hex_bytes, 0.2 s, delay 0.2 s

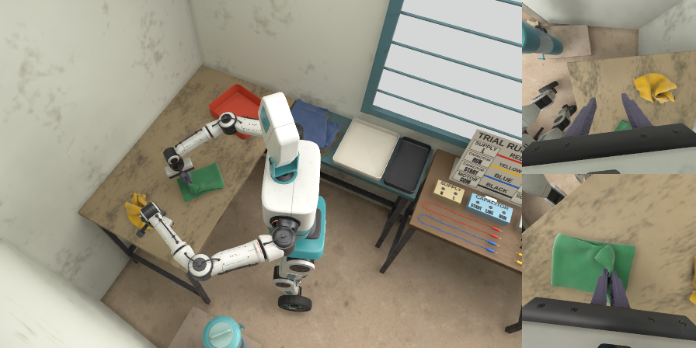R -445 1731 1015, 10 99 4, -92 11 -38, 8. L -501 1604 701, -7 98 16, -90 -13 42, 60. Base. Camera 2596, -4 85 52, 100 4 0

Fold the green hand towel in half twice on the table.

80786A8517F680590EF25800800800800800800878800800800
